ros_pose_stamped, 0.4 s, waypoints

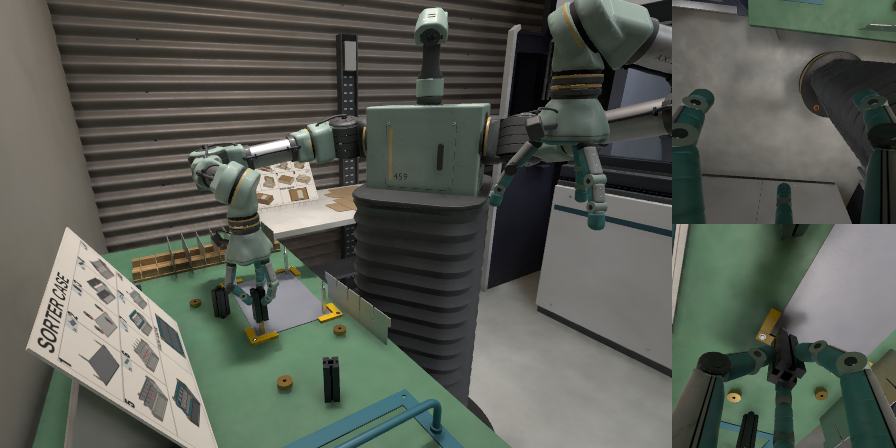R 449 -243 91, -4 4 -100, -82 58 6, 23, tips 0 -17 145, 18 10 146, -18 10 146. L 362 271 320, 0 0 -100, 0 -100 0, 142, tips 0 82 147, 71 -41 147, -71 -41 147. Base. Camera 981 210 472, -85 -42 -32, -44 90 -3
right_pose: {position: {x: 0.4494, y: -0.2428, z: 0.0912}, orientation: {x: 0.460, y: -0.888, z: -0.028, w: 0.008}}
right_gripper: {position: 0.0230}
right_thumb: {thumb_x: 0.0000, thumb_y: -0.0173, thumb_z: 0.1447}
right_index: {index_x: 0.0179, index_y: 0.0097, index_z: 0.1455}
right_middle: {middle_x: -0.0182, middle_y: 0.0100, middle_z: 0.1455}
left_pose: {position: {x: 0.3622, y: 0.2710, z: 0.3198}, orientation: {x: 1.000, y: 0.001, z: -0.001, w: 0.001}}
left_gripper: {position: 0.1421}
left_thumb: {thumb_x: 0.0000, thumb_y: 0.0820, thumb_z: 0.1466}
left_index: {index_x: 0.0711, index_y: -0.0410, index_z: 0.1465}
left_middle: {middle_x: -0.0711, middle_y: -0.0410, middle_z: 0.1465}
base: {forward: 0.0000, left: 0.0000, turn_left: 0.000}

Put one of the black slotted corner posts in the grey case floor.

right_pose: {position: {x: 0.4494, y: -0.2432, z: 0.0616}, orientation: {x: 0.459, y: -0.888, z: -0.027, w: 0.007}}
right_gripper: {position: 0.0080}
right_thumb: {thumb_x: 0.0000, thumb_y: -0.0143, thumb_z: 0.1437}
right_index: {index_x: -0.0020, index_y: 0.0055, index_z: 0.1356}
right_middle: {middle_x: 0.0018, middle_y: 0.0060, middle_z: 0.1366}
left_pose: {position: {x: 0.3621, y: 0.2712, z: 0.3198}, orientation: {x: 1.000, y: 0.001, z: -0.001, w: 0.000}}
